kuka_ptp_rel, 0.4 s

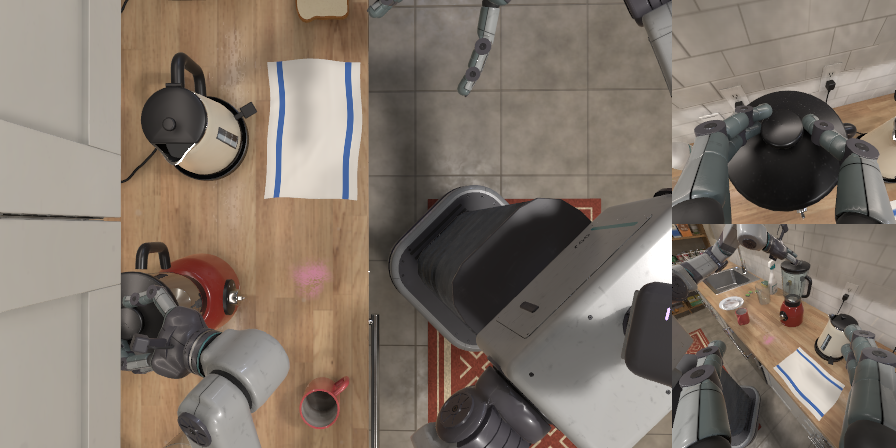R joints 70 35 -23 115 113 -82 72, 490 -37 461, -3 91 -42, 100 6 5, 126, tips 0 -75 146, 12 74 147, -12 74 147. L joints 19 86 18 123 -132 90 -44, 525 520 386, 72 51 -47, 51 -85 -15, 39, tips 0 29 145, 12 -21 145, -12 -33 147. Torso joints 304. Camera 387 187 1125, 3 2 -100, -71 -71 -4

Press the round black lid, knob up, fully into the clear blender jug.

R: PTP_REL {A1 -0.02, A2 -0.14, A3 -0.25, A4 0.05, A5 -0.23, A6 0.10, A7 0.05}
L: PTP_REL {A1 -5.28, A2 0.28, A3 5.09, A4 -0.01, A5 -0.10, A6 -0.52, A7 0.17}
L: GRIP(23.4)
